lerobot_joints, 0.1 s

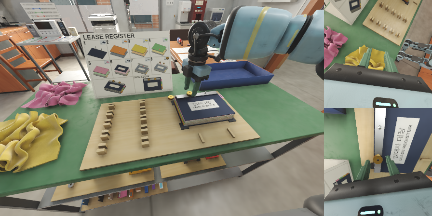R joints 149 25 -114 74 -65 84 113, 618 -181 87, 0 1 -100, -94 -34 0, 44. L joints 113 74 -40 95 119 -101 -37, 476 397 222, 21 -57 -79, -93 -36 1, 36. Torso joints 281. Base. Head -7 44. Camera 233 -9 365, 71 -8 -70, -11 -99 0
{"right_j1.pos": 149.0, "right_j2.pos": 25.4, "right_j3.pos": -114.0, "right_j4.pos": 73.8, "right_j5.pos": -65.0, "right_j6.pos": 84.3, "right_j7.pos": 112.9, "right_grip.pos": 40, "left_j1.pos": 112.6, "left_j2.pos": 74.3, "left_j3.pos": -39.7, "left_j4.pos": 95.0, "left_j5.pos": 118.5, "left_j6.pos": -101.0, "left_j7.pos": -36.9, "left_grip.pos": 33, "t1.pos": 280.8, "forward.pos": 0.0, "left.pos": 0.0, "turn_left.pos": 0.0, "pan.pos": -6.5, "tilt.pos": 44.1}

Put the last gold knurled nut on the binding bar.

{"right_j1.pos": 149.2, "right_j2.pos": 23.8, "right_j3.pos": -112.4, "right_j4.pos": 71.1, "right_j5.pos": -64.7, "right_j6.pos": 86.5, "right_j7.pos": 106.4, "right_grip.pos": 40, "left_j1.pos": 112.6, "left_j2.pos": 74.2, "left_j3.pos": -39.7, "left_j4.pos": 94.9, "left_j5.pos": 118.5, "left_j6.pos": -101.0, "left_j7.pos": -37.0, "left_grip.pos": 33, "t1.pos": 280.8, "forward.pos": -0.1, "left.pos": -0.2, "turn_left.pos": 0.0, "pan.pos": -6.5, "tilt.pos": 44.1}
